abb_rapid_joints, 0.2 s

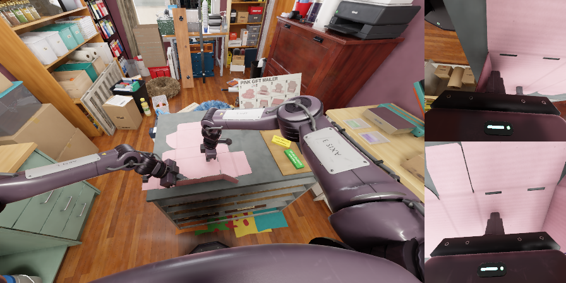R joints 88 11 -118 66 -58 12 57, 558 -52 16, 1 10 -99, -100 -2 -1, 0. L joints 76 48 -106 100 -38 9 50, 453 74 28, 2 -57 -82, 100 2 1, 0. Torso joints 791. Base. Head -9 49. Camera 132 -11 649, 65 -10 -75, -15 -99 0
T_ROB_R: MoveAbsJ [87.9,11.4,-117.6,65.9,-57.8,11.8,57.3], vmax, fine, tool0;
T_ROB_R: g_MoveTo 0.0;
T_ROB_L: MoveAbsJ [76.3,47.9,-106.2,100.1,-37.9,8.5,50.2], vmax, fine, tool0;
T_ROB_L: g_MoveTo 0.0;
Set_torso [791.1];
Set_base [0.0,0.0,0.0];
Set_head [-8.5,48.7];

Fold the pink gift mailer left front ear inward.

T_ROB_R: MoveAbsJ [86.9,11.2,-117.9,65.3,-57.2,12.0,57.0], vmax, fine, tool0;
T_ROB_L: MoveAbsJ [76.4,47.9,-106.2,100.4,-38.5,8.3,50.6], vmax, fine, tool0;
Set_torso [790.3];
Set_base [-0.1,0.0,0.0];
